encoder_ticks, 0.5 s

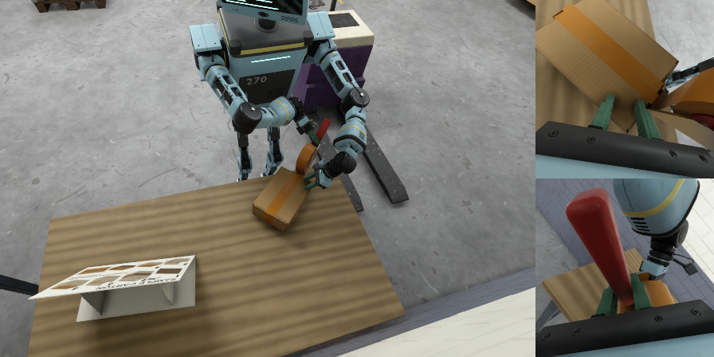R joints 93 -11 -116 105 3 -98 56, 407 153 201, 92 27 -28, 38 -46 80, 22. L joints 85 18 -81 56 108 -73 -80, 554 54 120, -19 -54 -82, -94 34 0, 35. Torso joints 486. Base. Camera 1065 -351 1115, -49 21 -84, 30 95 5
3110,1924,730,3241,2078,931,2687,22,3018,2256,1130,2685,3273,1215,1135,35,486,0,0,2048

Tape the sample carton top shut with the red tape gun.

3112,1948,743,3255,2075,941,2696,0,3015,2252,1125,2677,3266,1216,1134,36,485,0,0,2048
